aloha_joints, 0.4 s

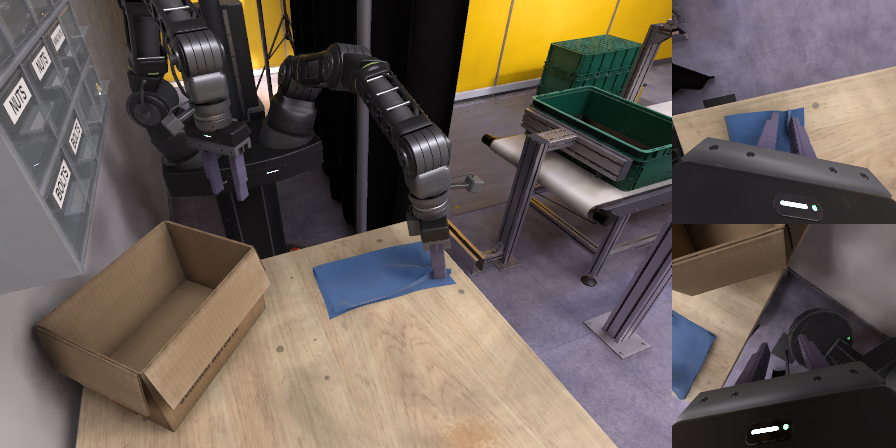R joints -71 32 -60 100 8 70 56, 451 -89 140, 0 0 -100, -72 -70 0, 50. L joints -2 63 -7 40 -25 73 -111, 697 261 16, 9 19 -98, 90 -43 0, 20. Torso joints 545. Camera 1176 -117 592, -74 26 -62, 35 94 -3
[-0.043, 1.096, -0.129, 0.697, -0.435, 1.281, -1.929, 0.18, -1.243, 0.554, -1.053, 1.739, 0.137, 1.215, 0.982, 0.46, 0.545]

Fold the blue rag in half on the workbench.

[-0.041, 1.044, -0.132, 0.790, -0.435, 1.237, -1.912, 0.05, -1.243, 0.554, -1.054, 1.738, 0.137, 1.215, 0.982, 0.46, 0.545]
